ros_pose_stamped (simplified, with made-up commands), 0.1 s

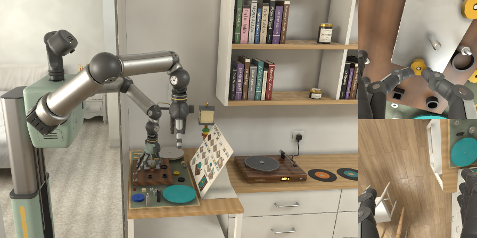R 571 -201 453, 0 0 -100, 0 100 0, 126, tips 0 -75 145, 23 74 147, 0 74 147, -23 74 147. L 446 313 74, -1 -1 -100, 94 35 -1, 9, tips 0 15 144, 23 -81 144, 0 -11 145, -23 -84 143. Base. Camera 519 -1475 954, 4 95 -32, 100 -3 2
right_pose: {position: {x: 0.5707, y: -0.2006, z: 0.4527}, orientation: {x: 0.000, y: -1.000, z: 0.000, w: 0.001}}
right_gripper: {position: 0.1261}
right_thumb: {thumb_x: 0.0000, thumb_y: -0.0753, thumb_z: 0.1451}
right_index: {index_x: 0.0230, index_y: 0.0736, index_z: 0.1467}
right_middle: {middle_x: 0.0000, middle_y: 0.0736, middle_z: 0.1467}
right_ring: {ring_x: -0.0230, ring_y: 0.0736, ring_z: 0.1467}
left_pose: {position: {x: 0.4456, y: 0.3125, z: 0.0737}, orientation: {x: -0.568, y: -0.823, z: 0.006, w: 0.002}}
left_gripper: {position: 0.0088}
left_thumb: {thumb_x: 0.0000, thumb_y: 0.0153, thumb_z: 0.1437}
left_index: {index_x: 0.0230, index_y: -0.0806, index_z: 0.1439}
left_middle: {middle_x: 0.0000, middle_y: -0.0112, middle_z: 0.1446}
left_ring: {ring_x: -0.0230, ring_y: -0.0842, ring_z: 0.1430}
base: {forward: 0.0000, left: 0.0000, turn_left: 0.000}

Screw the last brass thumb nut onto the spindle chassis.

right_pose: {position: {x: 0.5710, y: -0.1997, z: 0.4526}, orientation: {x: 0.000, y: -1.000, z: 0.001, w: 0.001}}
left_pose: {position: {x: 0.4430, y: 0.3174, z: 0.0708}, orientation: {x: -0.567, y: -0.824, z: 0.006, w: 0.006}}
left_gripper: {position: 0.0123}
left_thumb: {thumb_x: 0.0000, thumb_y: 0.0173, thumb_z: 0.1437}
left_index: {index_x: 0.0230, index_y: -0.0876, index_z: 0.1399}
left_middle: {middle_x: 0.0000, middle_y: -0.0142, middle_z: 0.1446}
left_ring: {ring_x: -0.0230, ring_y: -0.0912, ring_z: 0.1390}
